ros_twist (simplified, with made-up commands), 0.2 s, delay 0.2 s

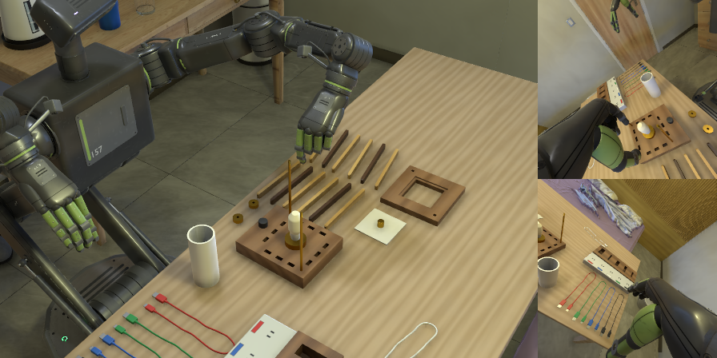R 368 -326 306, 0 0 -100, 100 0 0, 96, tips 15 -12 123, 21 106 124, 4 106 125, -13 107 122, -28 104 102. L 561 155 249, -6 -1 -100, -2 100 -1, 30, tips 15 -16 124, 15 -78 125, 6 -44 74, -10 -40 66, -22 -39 60. Base. Camera 1195 -808 1128, -47 61 -64, 80 59 -3

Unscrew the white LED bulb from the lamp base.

right_twist: {linear: {x: 0.001, y: -0.005, z: -0.002}, angular: {x: 0.00, y: 0.00, z: 0.00}}
right_gripper: {position: 0.096}
right_thumb: {thumb_x: 0.000, thumb_y: 0.000, thumb_z: 0.000}
right_index: {index_x: 0.000, index_y: 0.000, index_z: 0.000}
right_middle: {middle_x: 0.000, middle_y: 0.000, middle_z: 0.000}
right_ring: {ring_x: 0.000, ring_y: 0.000, ring_z: 0.000}
right_little: {little_x: 0.000, little_y: 0.000, little_z: 0.000}
left_twist: {linear: {x: 0.011, y: -0.120, z: -0.078}, angular: {x: 0.00, y: -0.11, z: -0.56}}
left_gripper: {position: 0.031}
left_thumb: {thumb_x: 0.000, thumb_y: 0.000, thumb_z: 0.000}
left_index: {index_x: 0.000, index_y: 0.000, index_z: 0.000}
left_middle: {middle_x: 0.000, middle_y: 0.000, middle_z: 0.000}
left_ring: {ring_x: 0.000, ring_y: 0.000, ring_z: 0.000}
left_little: {little_x: 0.000, little_y: 0.000, little_z: 0.000}
cmd_vel: {linear: {x: 0.000, y: 0.000}, angular: {z: 0.00}}
